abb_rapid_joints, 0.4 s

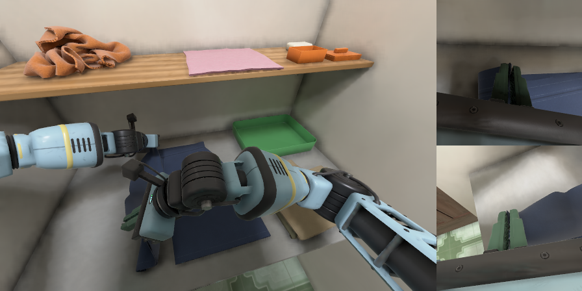R joints 91 9 -72 116 -115 61 8, 340 174 983, -3 78 -62, 100 4 0, 5. L joints 121 36 -121 82 -142 34 84, 732 250 883, 78 -5 -62, -6 -100 1, 6. Torso joints 411. Base. Head -3 42. Camera 196 -5 1323, 74 -4 -67, -5 -100 0
T_ROB_R: MoveAbsJ [90.6,9.1,-72.5,116.5,-115.2,61.1,8.3], vmax, fine, tool0;
T_ROB_R: g_MoveTo 4.7;
T_ROB_L: MoveAbsJ [120.9,35.9,-121.1,81.9,-142.3,34.4,83.6], vmax, fine, tool0;
T_ROB_L: g_MoveTo 5.7;
Set_torso [410.8];
Set_base [0.0,0.0,0.0];
Set_head [-2.9,42.1];

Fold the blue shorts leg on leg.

T_ROB_R: MoveAbsJ [90.8,8.3,-72.6,115.6,-114.5,60.9,7.3], vmax, fine, tool0;
T_ROB_R: g_MoveTo 6.6;
T_ROB_L: MoveAbsJ [120.9,37.5,-120.9,82.8,-142.7,34.8,83.5], vmax, fine, tool0;
T_ROB_L: g_MoveTo 7.1;
Set_base [-1.0,-0.1,-1.0];
Set_head [-3.0,42.1];
